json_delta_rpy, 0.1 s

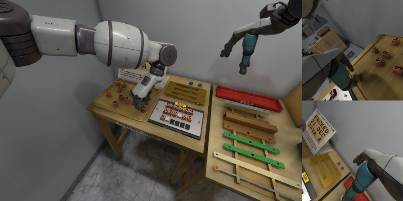R 685 -369 254, 0 0 -100, 100 0 0, 119, tips 21 -14 152, 30 130 154, 6 130 154. L 636 16 55, 0 0 -100, 73 -68 0, 14, tips 21 -34 153, 23 -83 155, 9 -54 93. Base. Head -3 46. Camera 244 -4 488, 70 -3 -72, -5 -100 0

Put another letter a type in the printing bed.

{"left": {"position": {"x": -0.3, "y": -0.4, "z": -3.4}}}
